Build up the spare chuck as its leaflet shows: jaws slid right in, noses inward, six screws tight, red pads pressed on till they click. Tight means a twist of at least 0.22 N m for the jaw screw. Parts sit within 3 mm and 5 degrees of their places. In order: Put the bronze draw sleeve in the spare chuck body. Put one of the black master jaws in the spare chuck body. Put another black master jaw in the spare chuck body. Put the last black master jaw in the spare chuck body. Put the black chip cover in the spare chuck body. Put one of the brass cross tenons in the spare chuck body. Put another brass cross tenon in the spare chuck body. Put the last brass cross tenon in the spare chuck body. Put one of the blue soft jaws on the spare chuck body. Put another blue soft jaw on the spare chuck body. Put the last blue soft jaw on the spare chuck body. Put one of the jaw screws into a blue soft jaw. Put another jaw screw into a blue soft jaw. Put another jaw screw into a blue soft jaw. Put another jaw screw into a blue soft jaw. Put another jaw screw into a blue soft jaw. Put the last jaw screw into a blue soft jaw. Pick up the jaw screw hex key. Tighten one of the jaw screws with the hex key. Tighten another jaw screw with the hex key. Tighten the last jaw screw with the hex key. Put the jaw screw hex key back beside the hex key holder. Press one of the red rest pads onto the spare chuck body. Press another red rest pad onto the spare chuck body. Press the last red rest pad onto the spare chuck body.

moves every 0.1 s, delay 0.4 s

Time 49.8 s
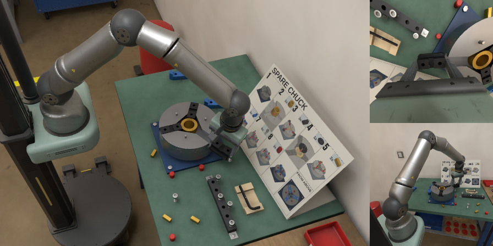C551 R535760438492600506420490559072e465660465

R498501502
hold
R498500503500500500500
R499499502499500499500
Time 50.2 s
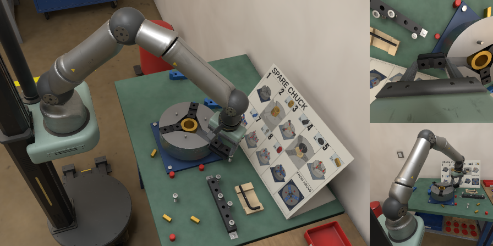C551 R535760438493600506420491560072e465659465

R499499502499500499500
R499499503499501499500
R497498503499503498500
R496498503498504498500
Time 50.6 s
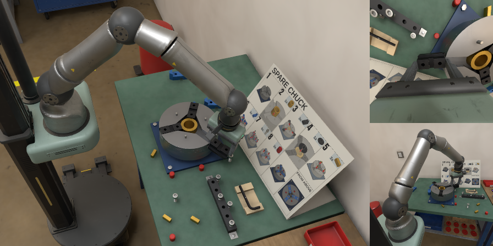C551 R534760439494600505420492560072e464659465

R496498502498504497500
R496498502498504497500
R495498502498504498500
R496498502498503498500
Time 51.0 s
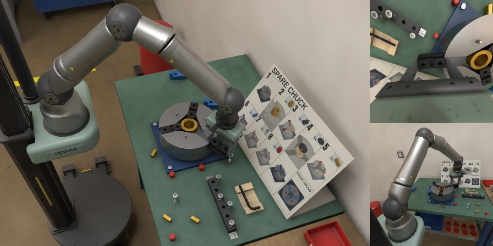C551 R533760440496600503422495563072e462657467

R497498501
R499498500
hold
hold
